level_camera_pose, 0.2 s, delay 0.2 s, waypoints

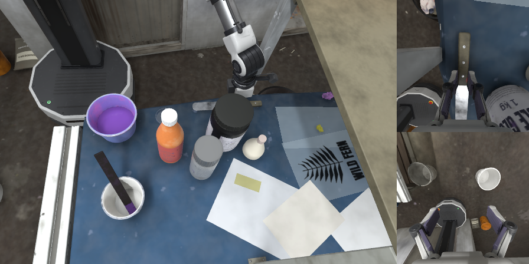R -749 439 168, 0 100 0, -99 0 -10, 96. L 206 698 436, 14 99 1, 11 0 -99, 21. Camera 718, 8 91 41, 100 -9 0
R313610292500600500401500490096 L552675359514599501511500401021

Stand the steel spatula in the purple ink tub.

L551671359513599502511500401000
